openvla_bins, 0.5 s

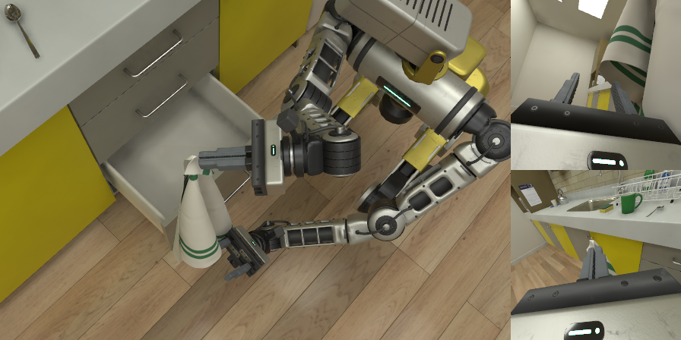R -76 -15 832, -99 5 10, -1 -92 39, 2. L -76 206 1161, -54 17 -82, -63 -73 27, 59. Camera 1765, 6 -39 -92

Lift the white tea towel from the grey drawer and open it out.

128 128 128 128 128 128 0 128 128 128 128 128 128 136
